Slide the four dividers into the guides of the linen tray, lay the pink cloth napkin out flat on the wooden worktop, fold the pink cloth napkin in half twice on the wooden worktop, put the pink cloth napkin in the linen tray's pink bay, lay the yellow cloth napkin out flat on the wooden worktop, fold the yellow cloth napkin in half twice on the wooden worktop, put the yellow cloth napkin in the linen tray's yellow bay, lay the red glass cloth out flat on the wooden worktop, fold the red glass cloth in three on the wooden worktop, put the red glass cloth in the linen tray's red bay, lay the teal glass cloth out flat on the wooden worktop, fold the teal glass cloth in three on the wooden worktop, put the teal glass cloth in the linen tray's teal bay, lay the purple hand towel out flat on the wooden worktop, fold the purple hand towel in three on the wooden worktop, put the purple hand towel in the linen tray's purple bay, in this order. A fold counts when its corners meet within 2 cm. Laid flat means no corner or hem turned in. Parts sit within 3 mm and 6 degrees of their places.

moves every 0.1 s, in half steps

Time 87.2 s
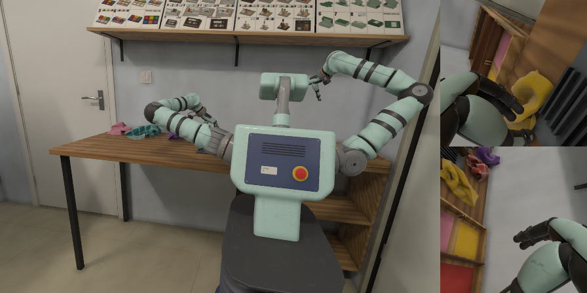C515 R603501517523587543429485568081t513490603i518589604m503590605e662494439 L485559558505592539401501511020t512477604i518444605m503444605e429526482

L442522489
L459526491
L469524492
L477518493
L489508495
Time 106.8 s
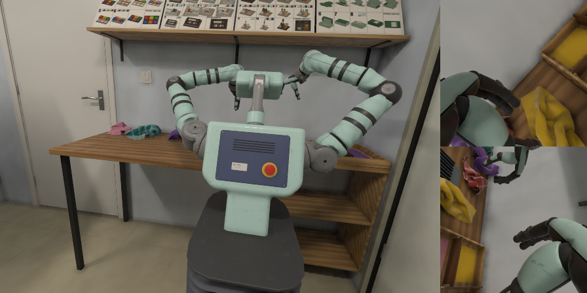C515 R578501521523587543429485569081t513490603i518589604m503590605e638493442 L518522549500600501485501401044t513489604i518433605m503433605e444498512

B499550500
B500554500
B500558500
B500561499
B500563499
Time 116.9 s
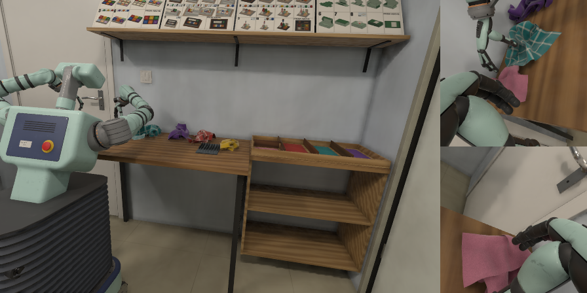C515 R330556613500600500422500563079t513495605i518585605m503587605e396537548 L283539574500600501425501433044t513489604i517433605m504432605e211522518

R484538514500502500500t500508500i500491500m500489500
R484538516t500513500i500487500m500488500
R486538516t500512500i500488500m500488500
R488538514t500511500i500489500m500489500
R489536509t500511500m500495500
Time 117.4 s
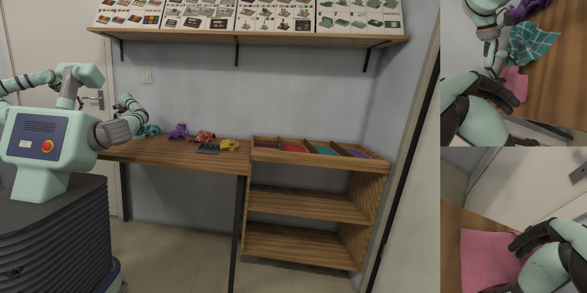C515 R326568618500600499423501564048t513509605i518569605m504570605e388542549 L283539574500600501425501433044t513489604i517433605m504432605e211522518

R494532503t500503500i500499500
R498530498t500503500i500497500m500498500
R500528496t501514497i500489498m500493499
R500524496t500499500i500499500m500498500
R502518496
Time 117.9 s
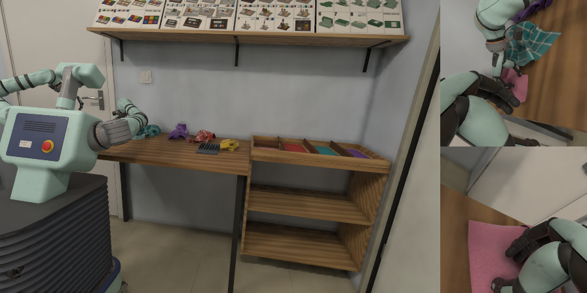C515 R324577619501600500423501564029t513521604i518560604m504564605e388547549 L283539574500600501425501433044t513489604i517433605m504432605e211522518

R503510496
R503500496
hold
hold
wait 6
R502498496
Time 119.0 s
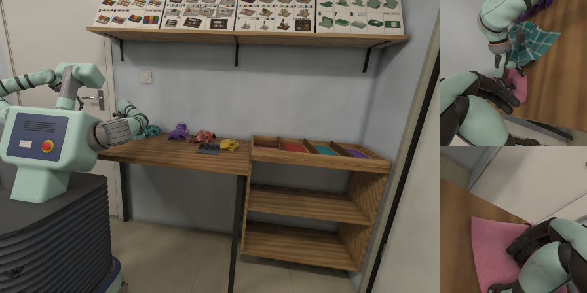C515 R324579619500600500423501564040t513513605i518565605m504566605e388548549 L283539574500600501425501433044t513489604i517433605m504432605e211522518

R502500496
R502502496
R502502496
R502502496
hold
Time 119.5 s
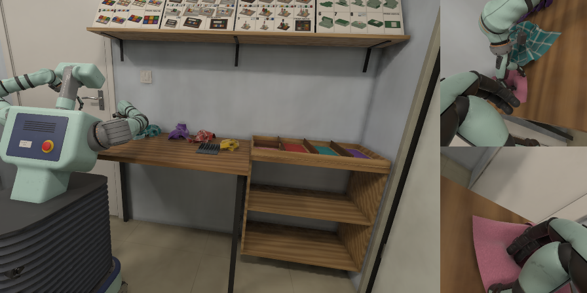C515 R324580619500600500423501564040t513513605i518565605m504566605e388549549 L283539574500600501425501433044t513489604i517433605m504432605e211522518

hold
R503498496
hold
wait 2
R502498498
R502500496
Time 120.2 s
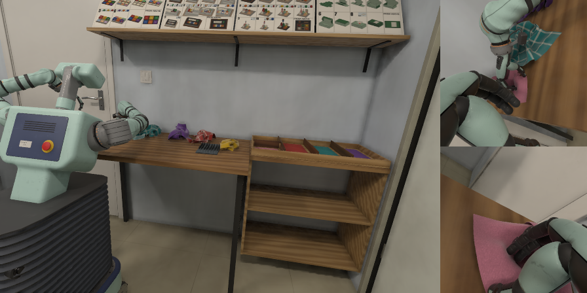C515 R324580619500600500423501564040t513513605i518565605m504566605e388549549 L283539574500600501425501433044t513489604i517433605m504432605e211522518

R502502496
R502502496
R502502496
R502502498
hold
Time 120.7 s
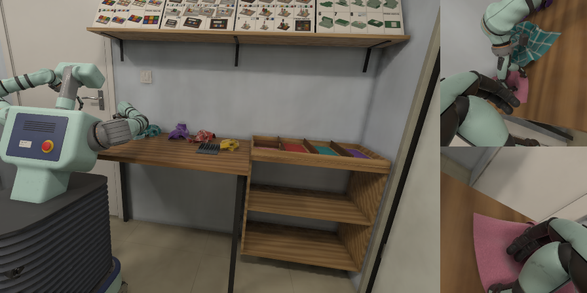C515 R324581619500600500423500564040t513513605i518565605m504566605e389550549 L283539574500600501425501433044t513489604i517433605m504432605e211522518

hold
R502502496
Ri500501500
R502502498500500500500
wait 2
Rt500502500i500499500
Rt500510499i500494500m500497500
Rt501517497i500489498m500495499
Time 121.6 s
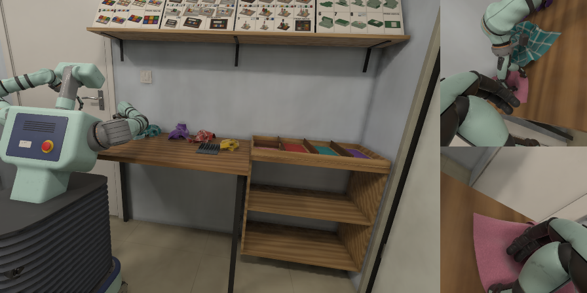C515 R324581619500600500423500564040t513513605i518565605m504566605e388550549 L283539574500600501425501433044t513489604i517433605m504432605e211522518

Rt502521495i500486497m500492498
R503500496t501517495i500487497m500492498
Rt500508498i500493499m500494500
R503498496t499499501i500499501m500497501
R502500496t499495502i500502501
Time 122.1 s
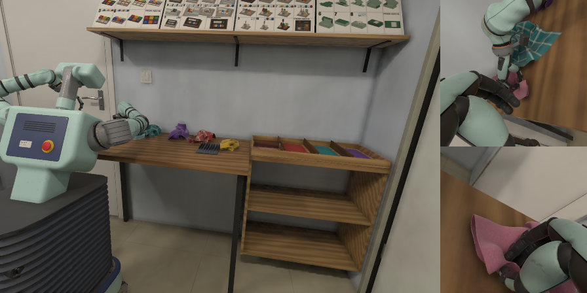C515 R324582619500600500423500564007t514533601i518551603m504556604e389550549 L283539574500600501425501433044t513489604i517433605m504432605e211522518

Rt499495502i500502501m500499501
Rt500495502i500502501
Rt500496502i500502501
Rt500496501i500502501m500500501
Rt500497501i500502501
Rt500496501i500504501m500501501
Rt500494501i500505501m500502501
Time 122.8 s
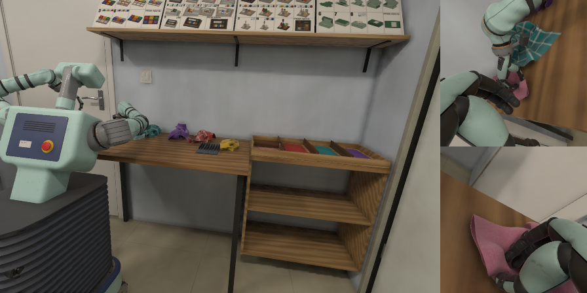C515 R324581619500600500423500564015t513526604i518553604m503556605e389550549 L283539574500600501425501433044t513489604i517433605m504432605e211522518

Rt500494501i500506501m500503501
Rt500494501i500506501
Rt500495501i500506501m500503501
Rt500501500i500501500m500501500
R502502498t500507499i500496500m500498500
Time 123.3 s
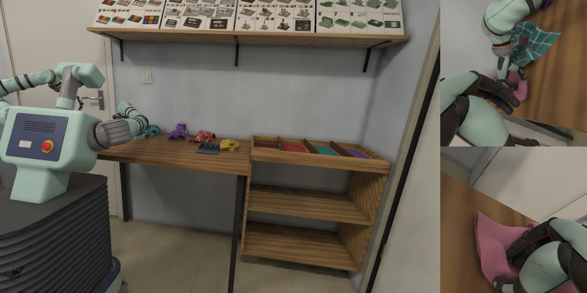C515 R324581619500600500423500564022t513522604i517556605m503558605e389550549 L283539574500600501425501433044t513489604i517433605m504432605e211522518

Rt501514497i500492498m500495499
Rt502519494i500488497m500494498
R503500496t502516494i500490496m500494498
Rt501511496i500492498m500495499
R502500496
Rt501509497
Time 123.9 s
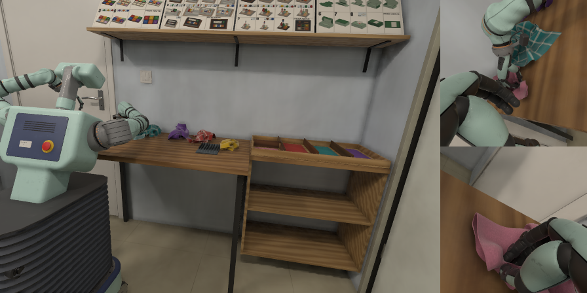C515 R324582619500600500423500564002t514536601i518549604m503551604e389550549 L283539574500600501425501433044t513489604i517433605m504432605e211522518

R502502496t501510496i499491497m500496499
Ri499490497m500495499
Rt501511496
Ri499490496
Rt501512495i499489496m501495498
hold
R502502498
Rm500495498
Rt501513495
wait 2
R502494496m500494498
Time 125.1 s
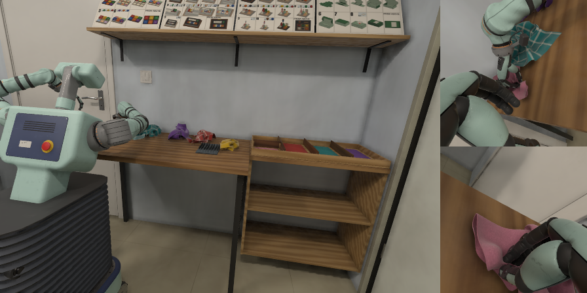C515 R324581619500600500423500564001t513536602i517548605m504550604e389550549 L283539574500600501425501433044t513489604i517433605m504432605e211522518

R502488496i500489495
R502480496t501513494i500488495
R501472494
R503468494
R503468494
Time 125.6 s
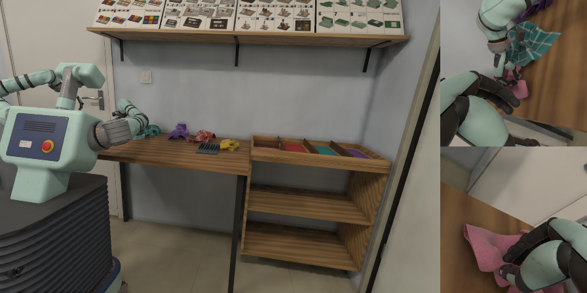C515 R324577618500600500423500564000t514536602i517548605m503548604e389547549 L283539574500600501425501433044t513489604i517433605m504432605e211522518

R501468494
R499468494
R501474494
R501482494
R502490496
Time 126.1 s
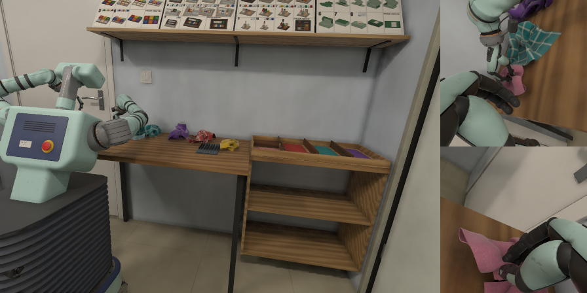C515 R324570618500600500423500564000t514536602i517548605m503548604e388544549 L283539574500600501425501433044t513489604i517433605m504432605e211522518

hold
hold
hold
R504480483
R505462471500502500500
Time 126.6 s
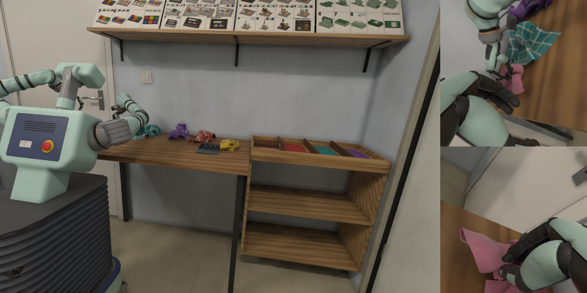C515 R324567616500600500423500564000t514536602i517548605m503548604e389543549 L283539574500600501425501433044t513489604i517433605m504432605e211522518

R504448463500504500500
R503440457500506500500
R506436453500506500500
R506434451498504500500
R508436449498504500500
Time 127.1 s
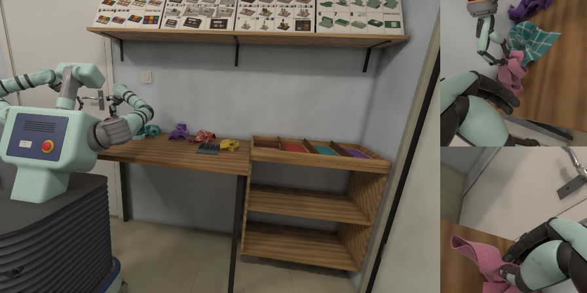C515 R325553606500600500426500567000t513536602i517548605m503548604e396536548 L283539574500600501425501433044t513489604i517433605m504432605e211522517

R512438446500506500500
R518438447500506500500
R524438447498506500500
R526438447498506500500
R526438447498506500500
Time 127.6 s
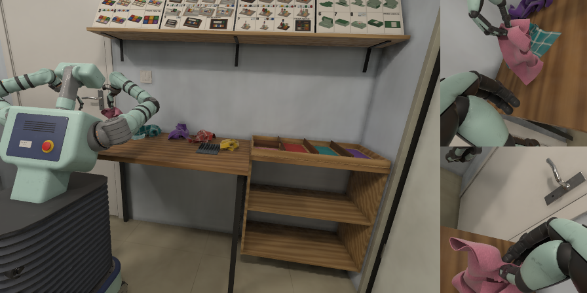C515 R330535590500600501431500572000t513536602i517548605m503548604e405525545 L283539574500600501425501433044t513489604i517433605m504432605e211522518

R528438444498506500500
R528440444498506500500
R528440444500508500500
R530438446500508500500
R530438446498506500500
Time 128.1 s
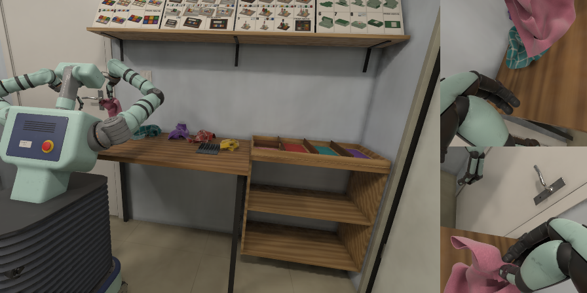C515 R338519575500600501436499577000t513536602i517548605m503548604e413513538 L283539574500600501425501433044t513489604i517433605m504432605e211522518

R530440446498506500500
R528442450500506498500
R527444452500506498500
R521452459498506500500
R516464468
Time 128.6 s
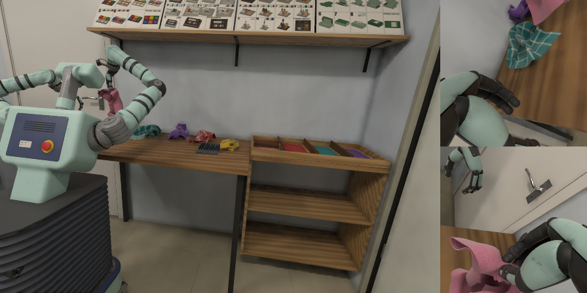C515 R344505563500600500440500580000t513536602i517548605m503548604e418502529 L283539574500600501425501433044t513489604i517433605m504432605e211522518

R510478483
hold
R502498498
hold
hold
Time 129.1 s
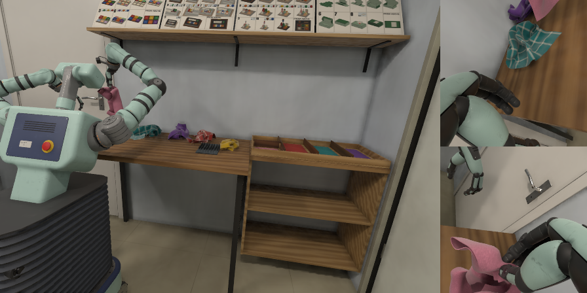C515 R345504562500600500440500580000t513536602i517548605m503548604e419500527 L283539574500600501425500433044t513489604i517433605m504432605e211522518

hold
hold
hold
hold
hold
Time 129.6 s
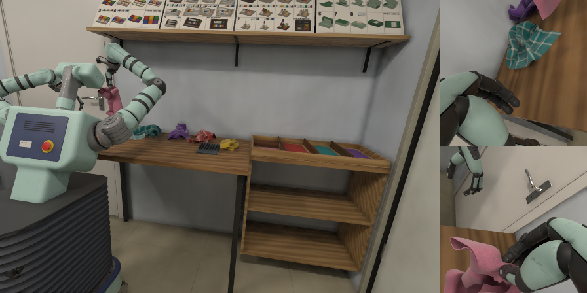C515 R345504562500600500440500580000t513536602i517548605m503548604e419500527 L283539574500600501425501433044t513489604i517433605m504432605e211522518

hold
hold
hold
hold
hold
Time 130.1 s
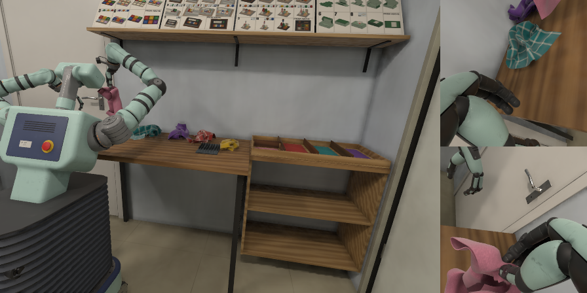C515 R345504562500600500440500580000t513536602i517548605m503548604e419500528 L283539574500600501425501433044t513489604i517433605m504432605e211522518

hold
hold
hold
hold
hold
